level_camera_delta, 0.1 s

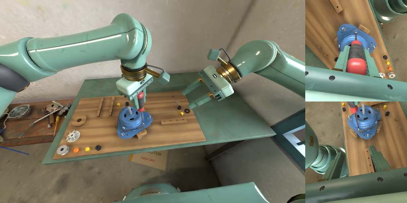R 131 275 254, -70 71 -9, -12 1 99, 58. L -49 288 246, 0 100 0, -58 0 -82, 29. Base. Camera 522, 0 75 66, 100 0 0

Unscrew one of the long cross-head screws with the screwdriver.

R500500500 L500500501500558500471 B500500500
